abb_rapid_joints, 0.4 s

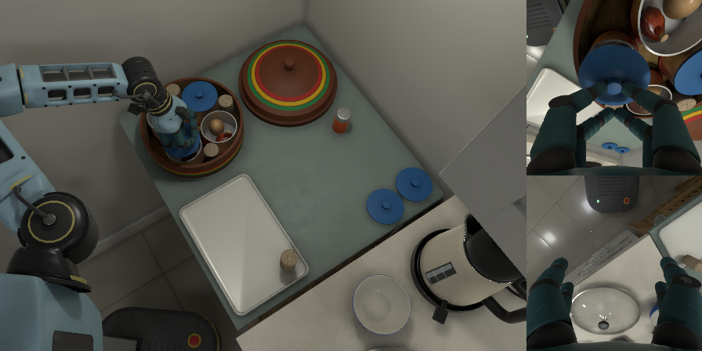R joints 72 11 -66 110 79 -115 3, 348 17 1098, 0 0 -100, 0 100 0, 112, tips 19 -66 131, 19 66 131, -19 66 131, -19 -66 131. L joints 80 145 -105 120 -83 56 51, 162 556 969, 25 -4 -97, 15 99 0, 15, tips 18 16 131, 19 -16 131, -19 -7 128, -19 7 128. Torso joints 781. Base. Camera 382 92 1898, -3 38 -93, 100 8 0
T_ROB_R: MoveAbsJ [72.0,11.2,-65.6,110.5,79.5,-115.0,3.1], vmax, fine, tool0;
T_ROB_R: g_MoveTo 111.7;
T_ROB_R: Set_thumb [18.6,-65.8,131.2];
T_ROB_R: Set_index [18.6,65.7,131.2];
T_ROB_R: Set_middle [-18.6,65.7,131.2];
T_ROB_R: Set_ring [-18.6,-65.7,131.2];
T_ROB_L: MoveAbsJ [80.0,145.1,-104.9,120.0,-83.1,56.0,51.2], vmax, fine, tool0;
T_ROB_L: g_MoveTo 15.3;
T_ROB_L: Set_thumb [18.3,15.9,130.9];
T_ROB_L: Set_index [18.6,-15.7,130.8];
T_ROB_L: Set_middle [-18.6,-6.7,128.2];
T_ROB_L: Set_ring [-18.6,7.4,127.8];
Set_torso [780.8];
Set_base [0.0,0.0,0.0];

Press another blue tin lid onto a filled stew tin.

T_ROB_R: MoveAbsJ [72.0,11.2,-65.5,110.5,79.6,-115.1,3.1], vmax, fine, tool0;
T_ROB_L: MoveAbsJ [75.6,141.8,-108.3,118.5,-82.2,48.6,50.9], vmax, fine, tool0;
T_ROB_L: g_MoveTo 0.2;
T_ROB_L: Set_thumb [18.3,8.9,128.5];
T_ROB_L: Set_index [18.6,-6.3,127.6];
T_ROB_L: Set_middle [-18.6,-5.2,127.3];
T_ROB_L: Set_ring [-18.6,5.6,127.1];
Set_base [-0.1,0.1,0.0];
